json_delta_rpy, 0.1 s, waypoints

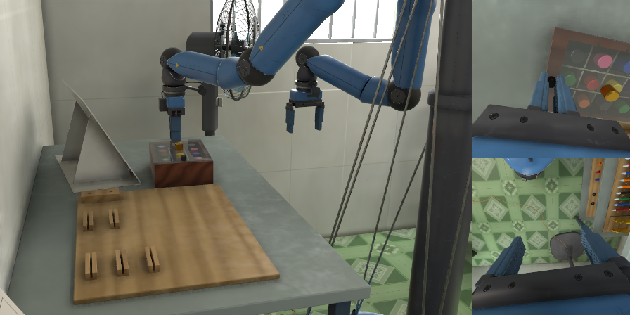R 391 -216 80, 0 0 -100, 54 84 0, 94. L 642 129 85, 0 0 -100, -74 68 0, 14. Base. Camera -396 1317 496, 54 -79 -29, -82 -57 1

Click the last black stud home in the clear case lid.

{"right": {"position": {"x": -0.7, "y": -0.1, "z": -0.6}}, "left": {"position": {"x": 0.2, "y": -0.1, "z": 1.6}, "rotation": {"roll": 0.2, "pitch": -0.1, "yaw": 0.1}, "grip": 0.26}, "base": {"forward": 0.0, "left": 0.2, "turn_left": 0.0}}
